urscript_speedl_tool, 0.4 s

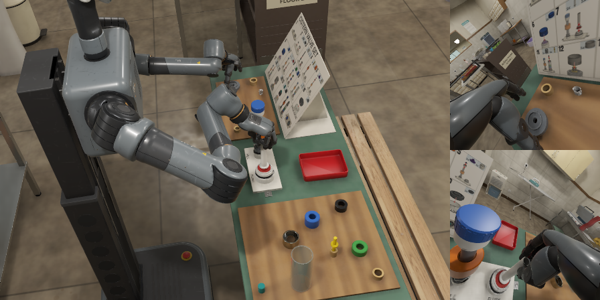R 33 1144 1170, 3 100 3, 97 -3 -22, 10, tips 17 33 123, 25 62 125, 6 57 124, -14 43 56. L -68 1252 1673, 0 100 0, -39 0 -92, 96, tips 17 13 122, 29 -106 123, 6 -107 124, -13 -41 67. Base. Camera 1310, -5 70 71, 100 8 0

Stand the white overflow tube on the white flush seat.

speedl(in_tool([0.000, 0.000, 0.000, 0.00, 0.00, 0.00]), a=5) # right
rq_move(220) # right
set_thumb([-0.007, -0.035, 0.010]) # right
set_index([0.003, 0.030, 0.007]) # right
set_middle([0.000, 0.008, 0.001]) # right
set_ring([0.000, 0.000, 0.000]) # right
speedl(in_tool([0.000, 0.000, 0.000, 0.00, 0.00, 0.00]), a=5) # left
rq_move(0) # left
set_thumb([0.000, 0.000, 0.000]) # left
set_index([0.000, 0.000, 0.000]) # left
set_middle([0.000, 0.000, 0.000]) # left
set_ring([0.000, 0.000, 0.000]) # left
set_base([0.000, 0.000, 0.000])
